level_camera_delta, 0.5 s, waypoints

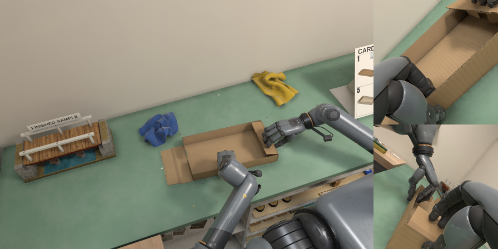R 269 967 674, -54 84 -12, -82 -55 -18, 31, tips 17 23 124, 26 72 125, 6 70 124, -15 71 121. L 93 1006 592, -1 100 6, 8 6 -99, 0, tips 17 -39 123, 24 -51 125, 6 -50 123, -13 -47 120. Camera 1027, -5 77 63, 100 7 0

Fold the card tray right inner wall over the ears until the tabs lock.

R497505501500500500501t500500500i500499500m500501500r500500500 L499511499499500500500t505464480i498525487m500507496r500505497
